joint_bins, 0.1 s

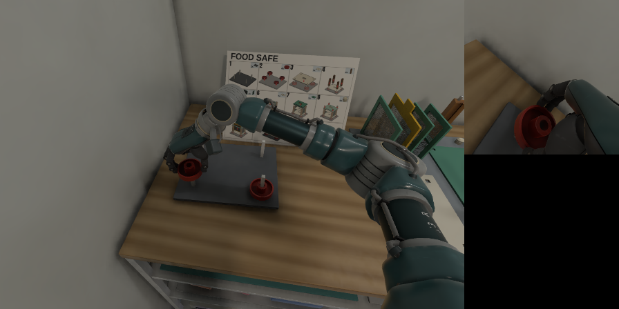R joints 71 30 -70 95 85 -66 -20, 533 49 101, 2 0 -100, 19 98 0, 60, tips 16 9 124, 24 84 125, 7 85 125, -10 43 56, -22 42 51. Torso joints 681. Base. Head -8 46. Camera 134 -13 553, 69 -9 -72, -13 -99 0

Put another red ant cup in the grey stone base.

127 128 128 128 128 129 127 121 128 128 128 128 128 128 128 128 128 128 128 128 128 128 128 128 128 128 128 128 128
